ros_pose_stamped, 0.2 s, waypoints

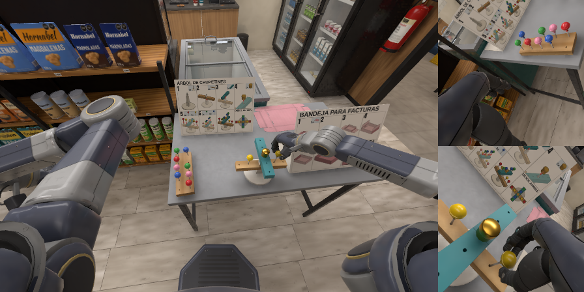R 491 -249 977, 1 -2 -100, 94 34 0, 23, tips 15 28 124, 24 66 125, 6 66 125, -9 41 63, -21 39 57. L 335 437 1023, -1 0 -100, -84 55 1, 96, tips 15 12 123, 21 -106 124, 4 -106 125, -13 -107 122, -28 -104 102. Base. Head 0 52. Camera 109 0 1520, 61 0 -79, 0 -100 0
right_pose: {position: {x: 0.4908, y: -0.2494, z: 0.9769}, orientation: {x: 0.575, y: 0.818, z: -0.005, w: 0.011}}
right_gripper: {position: 0.0232}
right_thumb: {thumb_x: 0.0149, thumb_y: 0.0275, thumb_z: 0.1240}
right_index: {index_x: 0.0238, index_y: 0.0657, index_z: 0.1253}
right_middle: {middle_x: 0.0064, middle_y: 0.0658, middle_z: 0.1253}
right_ring: {ring_x: -0.0095, ring_y: 0.0408, ring_z: 0.0627}
right_little: {little_x: -0.0211, little_y: 0.0393, little_z: 0.0568}
left_pose: {position: {x: 0.3347, y: 0.4375, z: 1.0228}, orientation: {x: 0.474, y: -0.880, z: -0.002, w: 0.002}}
left_gripper: {position: 0.0960}
left_thumb: {thumb_x: 0.0151, thumb_y: 0.0120, thumb_z: 0.1231}
left_index: {index_x: 0.0211, index_y: -0.1057, index_z: 0.1242}
left_middle: {middle_x: 0.0040, middle_y: -0.1062, middle_z: 0.1253}
left_ring: {ring_x: -0.0126, ring_y: -0.1069, ring_z: 0.1215}
left_little: {little_x: -0.0282, little_y: -0.1044, little_z: 0.1022}
base: {forward: 0.0000, left: 0.0000, turn_left: 0.000}
head: {pan: 0.001, tilt: 0.908}

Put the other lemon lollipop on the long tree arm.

right_pose: {position: {x: 0.4912, y: -0.2491, z: 0.9749}, orientation: {x: 0.575, y: 0.818, z: -0.005, w: 0.011}}
right_gripper: {position: 0.0200}
right_thumb: {thumb_x: 0.0151, thumb_y: 0.0295, thumb_z: 0.1235}
right_index: {index_x: 0.0235, index_y: 0.0651, index_z: 0.1245}
right_middle: {middle_x: 0.0064, middle_y: 0.0648, middle_z: 0.1243}
right_ring: {ring_x: -0.0095, ring_y: 0.0409, ring_z: 0.0625}
right_little: {little_x: -0.0206, little_y: 0.0392, little_z: 0.0573}
left_pose: {position: {x: 0.3346, y: 0.4374, z: 1.0229}, orientation: {x: 0.474, y: -0.880, z: -0.001, w: 0.003}}
left_thumb: {thumb_x: 0.0150, thumb_y: 0.0120, thumb_z: 0.1231}
